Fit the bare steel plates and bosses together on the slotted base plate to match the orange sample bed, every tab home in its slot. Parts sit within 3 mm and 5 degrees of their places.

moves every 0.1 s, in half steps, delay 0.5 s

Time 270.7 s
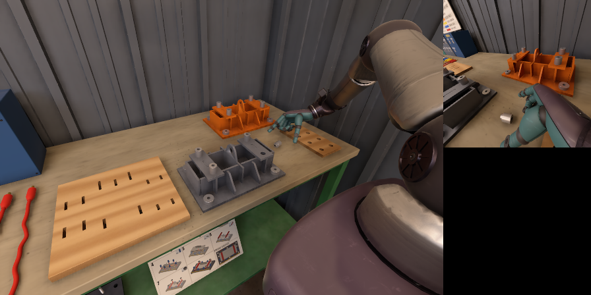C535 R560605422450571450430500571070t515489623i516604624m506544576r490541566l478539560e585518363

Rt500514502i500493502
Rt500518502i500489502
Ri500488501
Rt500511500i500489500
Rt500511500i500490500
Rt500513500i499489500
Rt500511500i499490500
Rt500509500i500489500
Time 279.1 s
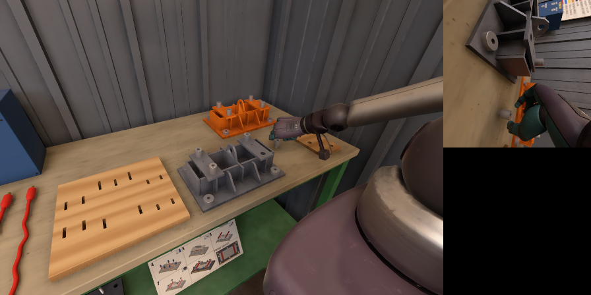C535 R554602412504571570400500506019t516523624i515570625m506544571r490541563l479540555e631515324

R499488506464528509500m500500501
R500488507464528509500
R500490507463528511500
R499490509465528512500
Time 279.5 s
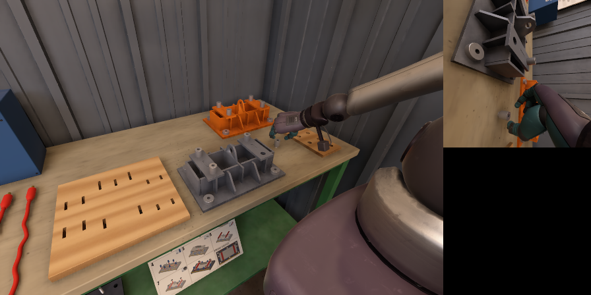C535 R554600410509581558401500516019t515523624i515570625m506544573r490540566l478539560e624502328

R502492508464528514500
R502494508466528515500
R502496508468526516500
R503498511469524517500
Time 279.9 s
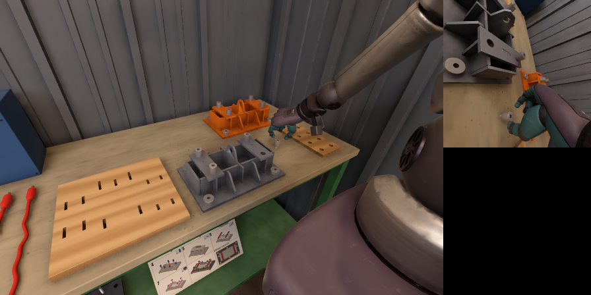C535 R554599411512592537405500532019t515523624i515570625m506544574r490540566l478539560e598480339

R501500514475522516500
R501502522482514511500
R499502525
R500502521
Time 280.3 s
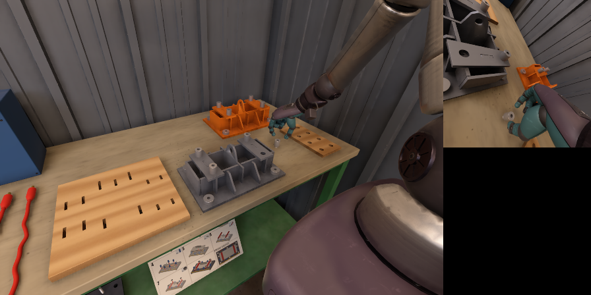C535 R554598412508599515412500548019t515523624i515570625m506544574r490540566l478539560e580474344

hold
hold
hold
hold
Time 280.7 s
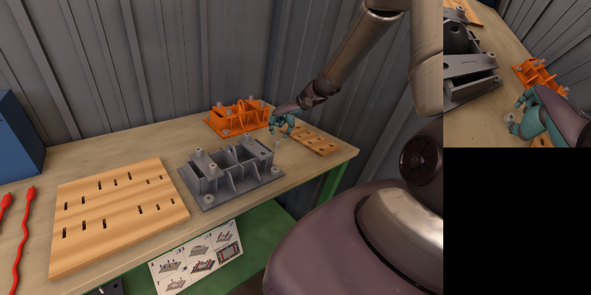C535 R553598415500600500418500557019t515523624i515570625m506544574r490540566l478539560e573476348

hold
R501500498
hold
hold
R501498498
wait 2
Rt500499500i500502500m500500501
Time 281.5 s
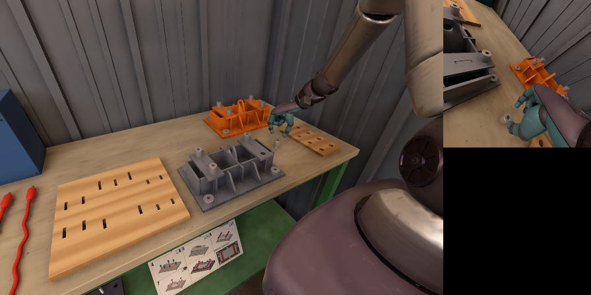C535 R553599417500600500418500557019t515523624i515570625m506544574r490540566l478539560e572478350

Rt500492502i501511502m500501511
Rt500479502i501522502m499513534
Rt500471499i505526500m497543547
Rt500474497i504522497m499557537
Ri507513497m502543515
Rm502524501
hold
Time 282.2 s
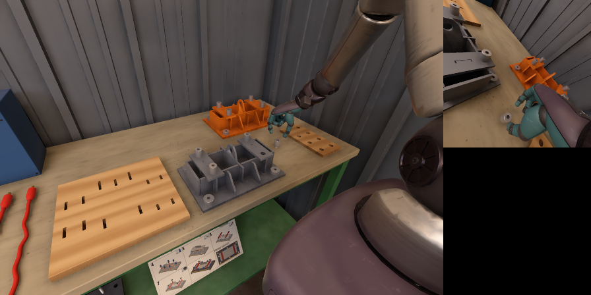C535 R554599417500600500418500558028t515518626i516578627m506544582r490540566l478539560e572478350

hold
hold
hold
hold
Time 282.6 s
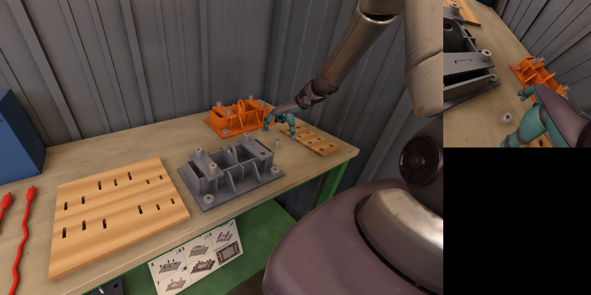C535 R554599417500600500418500557096t515489623i522604625m506599626r490540566l478539560e572478350

Rt500510501i500495501m500494500
Rt500517501i500488501m500488500
Rt500515501i500487500m500488500
Rt500513500i500489500m500488500
Rt500514500i500489500m500488500
Rt500514500i500488500m500488500
Rt500512500i500489500m500488500
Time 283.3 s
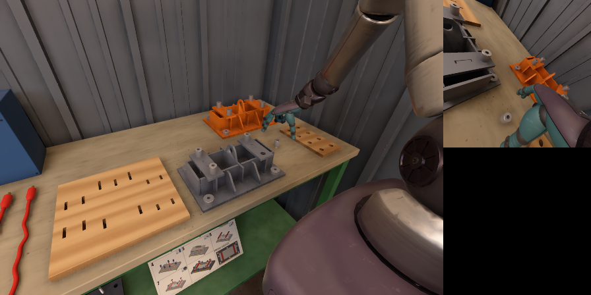C535 R554599417500600500418500558096t515491624i524604625m506604625r490540566l478539560e572478350

Rt500509500i500488500m500488500
Rt500499500i500493500
Rt501502499i499497499m500498499l501500499
Rt500503500i500496500m500496500l501500500
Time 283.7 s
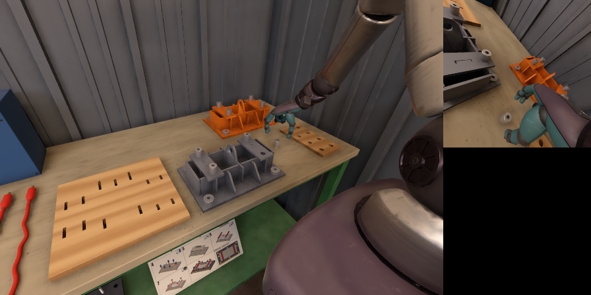C535 R554599417500600500418500558062t515510624i524587626m506588625r490540566l478539560e572478350

Rt500503500i500498500m500498500
Rt500507499i500495499m500496499r500500498l500500498
Rt500501500i500499500m500499500r499500500l499500500
R501500498t501506499i500497500m500497500r500500499l500500499
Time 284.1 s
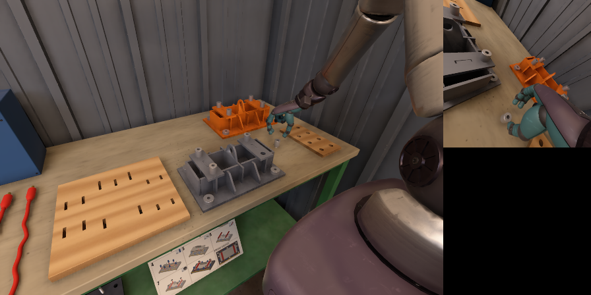C535 R554599417500600500418500558036t515522624i524573626m506573625r490540566l478539560e572478350

R499510497t500500501i500501500m500500501r500500501l500500501
R499522497t500498500i500501500r500500501e514516508
R499536497
R501540498t500504500i500497500m500495500
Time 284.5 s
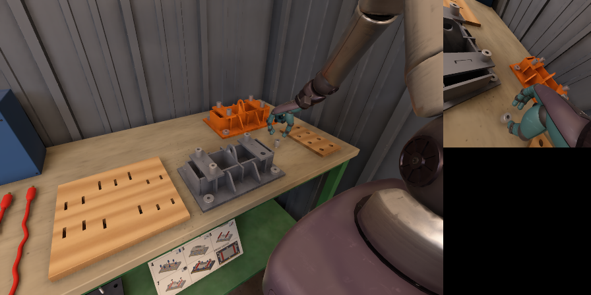C535 R554599417500600500418500558029t515525624i524569625m506570625r490540565l479539559e572478350

R500538496t500504500
R499528497i500496501m500495500
R499516497t500498500i500497500m500495500
Ri500495500m500495500
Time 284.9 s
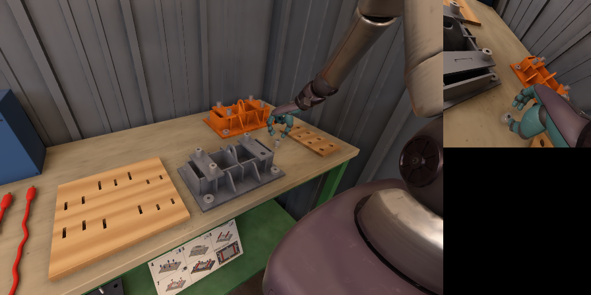C535 R553601417500600499418500557026t515527624i524569625m506569625r490540566l479539559e573479351

Ri500494500m500495500
Rm500495500
Ri500495500m500495500
Ri500494499m500500499
